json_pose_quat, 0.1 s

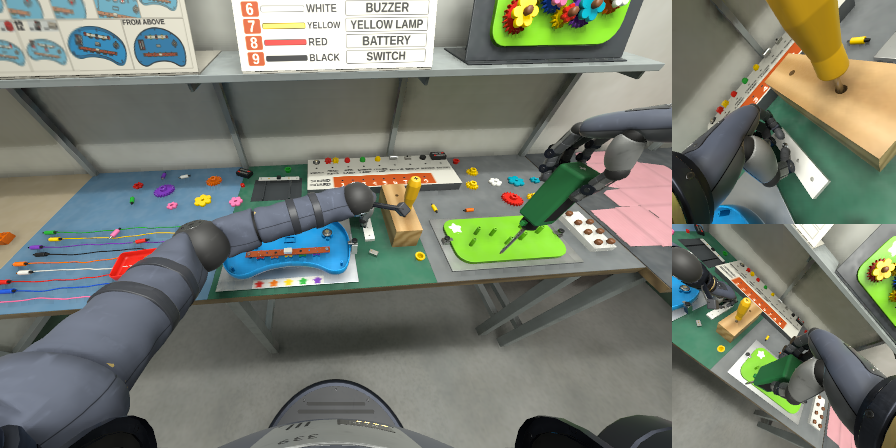R 419 -361 301, -1 0 -100, 97 23 -1, 36, tips 14 21 124, 20 71 125, 4 72 126, -12 72 122, -28 67 109. L 606 -91 11, 8 -2 -100, -96 26 -8, 5, tips 17 -32 106, 18 -62 108, 7 -43 74, -10 -40 66, -21 -39 59. Base. Head 0 49. Camera 129 -1 534, 66 0 -75, 0 -100 0
{"right": {"position": [0.419, -0.361, 0.301], "rotation": [0.003, -0.622, -0.783, 0.002], "gripper": 0.036, "thumb": [0.014, 0.021, 0.124], "index": [0.020, 0.071, 0.125], "middle": [0.004, 0.072, 0.126], "ring": [-0.012, 0.072, 0.122], "little": [-0.028, 0.067, 0.109]}, "left": {"position": [0.606, -0.091, 0.011], "rotation": [0.025, -0.606, 0.794, -0.034], "gripper": 0.005, "thumb": [0.017, -0.032, 0.106], "index": [0.018, -0.062, 0.108], "middle": [0.007, -0.043, 0.074], "ring": [-0.010, -0.040, 0.066], "little": [-0.021, -0.039, 0.059]}, "base": [0.000, 0.000, 0.000], "head": [0.000, 0.851]}

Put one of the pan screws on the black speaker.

{"right": {"position": [0.419, -0.361, 0.302], "gripper": 0.020, "thumb": [0.019, 0.064, 0.106], "index": [0.020, 0.047, 0.118], "middle": [0.005, 0.058, 0.121], "ring": [-0.012, 0.065, 0.120], "little": [-0.027, 0.067, 0.109]}, "left": {"position": [0.608, -0.089, 0.010], "index": [0.018, -0.061, 0.108]}, "head": [0.002, 0.848]}
